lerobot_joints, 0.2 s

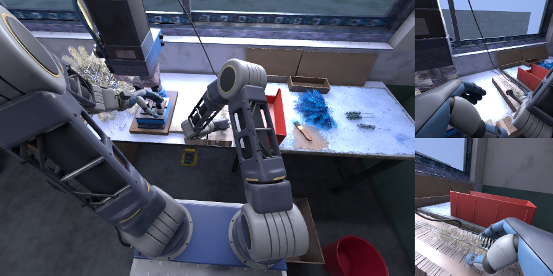R joints -10 60 28 110 80 -86 32, 704 -34 822, 70 -17 -69, -3 -98 21, 26, tips 15 17 105, 17 57 106, 3 54 105, -10 49 101. L joints 60 16 23 128 -111 -53 106, 580 218 1026, 0 -71 -71, -100 0 0, 67, tips 12 0 104, 18 -79 106, 3 -79 105, -10 -79 102. Torso joints 505. Camera 134 5 1485, 57 4 -82, 7 -100 0
{"right_j1.pos": -10.4, "right_j2.pos": 59.9, "right_j3.pos": 28.2, "right_j4.pos": 110.0, "right_j5.pos": 80.4, "right_j6.pos": -86.2, "right_j7.pos": 32.0, "right_grip.pos": 32, "right_thumb_x.pos": 15.0, "right_thumb_y.pos": 17.4, "right_thumb_z.pos": 104.6, "right_index_x.pos": 17.0, "right_index_y.pos": 57.5, "right_index_z.pos": 106.1, "right_middle_x.pos": 3.5, "right_middle_y.pos": 54.0, "right_middle_z.pos": 105.1, "right_ring_x.pos": -10.0, "right_ring_y.pos": 48.7, "right_ring_z.pos": 101.3, "left_j1.pos": 59.6, "left_j2.pos": 16.3, "left_j3.pos": 22.9, "left_j4.pos": 127.5, "left_j5.pos": -111.1, "left_j6.pos": -53.4, "left_j7.pos": 105.8, "left_grip.pos": 83, "left_thumb_x.pos": 12.5, "left_thumb_y.pos": 0.3, "left_thumb_z.pos": 104.4, "left_index_x.pos": 17.5, "left_index_y.pos": -79.0, "left_index_z.pos": 105.5, "left_middle_x.pos": 3.0, "left_middle_y.pos": -78.9, "left_middle_z.pos": 105.2, "left_ring_x.pos": -10.5, "left_ring_y.pos": -78.7, "left_ring_z.pos": 101.8, "t1.pos": 504.8}

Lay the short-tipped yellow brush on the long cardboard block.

{"right_j1.pos": -10.4, "right_j2.pos": 59.9, "right_j3.pos": 28.1, "right_j4.pos": 110.0, "right_j5.pos": 80.3, "right_j6.pos": -86.2, "right_j7.pos": 32.1, "right_grip.pos": 14, "right_thumb_x.pos": 15.5, "right_thumb_y.pos": 26.4, "right_thumb_z.pos": 103.1, "right_index_x.pos": 17.0, "right_index_y.pos": 50.5, "right_index_z.pos": 104.6, "right_middle_x.pos": 3.5, "right_middle_y.pos": 52.0, "right_middle_z.pos": 104.6, "right_ring_x.pos": -10.3, "right_ring_y.pos": 48.8, "right_ring_z.pos": 101.1, "left_j1.pos": 59.6, "left_j2.pos": 16.3, "left_j3.pos": 22.9, "left_j4.pos": 127.5, "left_j5.pos": -111.1, "left_j6.pos": -53.4, "left_j7.pos": 105.9, "left_grip.pos": 83, "left_thumb_x.pos": 12.6, "left_thumb_y.pos": 1.1, "left_thumb_z.pos": 104.5, "left_index_x.pos": 17.5, "left_index_y.pos": -78.9, "left_index_z.pos": 105.5, "left_middle_x.pos": 3.0, "left_middle_y.pos": -79.1, "left_middle_z.pos": 105.2, "left_ring_x.pos": -10.5, "left_ring_y.pos": -78.3, "left_ring_z.pos": 101.8, "t1.pos": 504.7}
